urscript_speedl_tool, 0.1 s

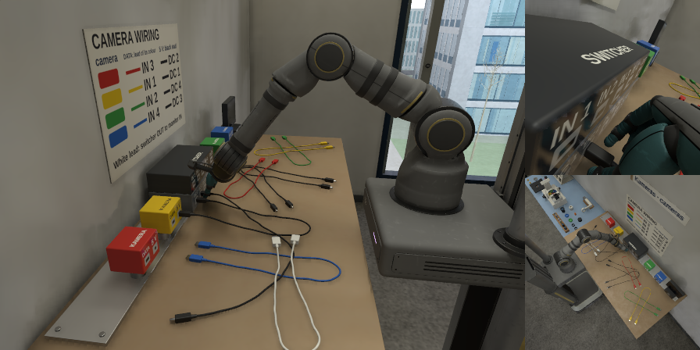R -155 458 910, -41 90 13, 7 -11 99, 15, tips 13 20 104, 13 59 106, 5 37 62. Base. Camera 495, 0 41 91, 100 -1 0

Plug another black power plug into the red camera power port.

speedl(in_tool([-0.037, -0.057, -0.124, 0.00, 0.00, 0.00]), a=5)
rq_move(202)
set_thumb([0.000, 0.000, 0.000])
set_index([0.000, 0.000, 0.000])
set_middle([0.000, 0.000, 0.000])
set_base([0.000, 0.000, 0.00])
